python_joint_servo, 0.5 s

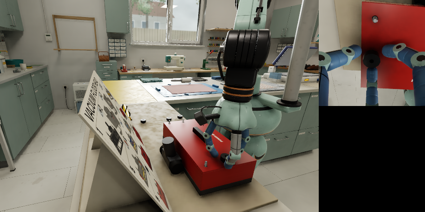R joints -45 44 78 -4 54 163, 420 423 102, 0 0 -100, -44 -90 0, 36, tips 0 -26 147, 22 13 147, -22 13 147. Torso joints 311. Base. Camera 690 705 353, -30 -90 -33, -95 31 2
arm.servo_j([-0.783, 0.764, 1.366, -0.078, 0.949, 2.850])
arm.gripper.move(0.036)
arm.move_thumb(0.000, -0.026, 0.147)
arm.move_index(0.022, 0.013, 0.147)
arm.move_middle(-0.022, 0.013, 0.147)
torso.move(0.311)
base.move(0.000, 0.000, 0.000)

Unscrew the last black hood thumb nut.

arm.servo_j([-0.783, 0.763, 1.366, -0.078, 0.951, 2.842])
arm.gripper.move(0.019)
arm.move_thumb(0.000, -0.017, 0.147)
arm.move_index(0.015, 0.009, 0.147)
arm.move_middle(-0.014, 0.008, 0.146)
